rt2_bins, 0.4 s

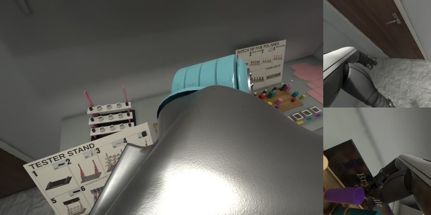R 23 -706 96, -31 -26 -91, 65 -76 0, 0, tips 16 40 124, 22 52 126, 4 53 125. L 443 235 552, 0 0 -100, -100 0 0, 96, tips 15 12 123, 21 -106 124, 4 -106 125. Base. Head -71 50. Camera 47 -74 749, 21 -61 -76, -95 -32 0

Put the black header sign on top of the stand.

0 160 148 163 129 128 124 254 128 128 128 128 128 128 128 128 128 128 128 128 128 128 128 0 128 128 128 128 128 128 128 128 128 128 128 128 128 128
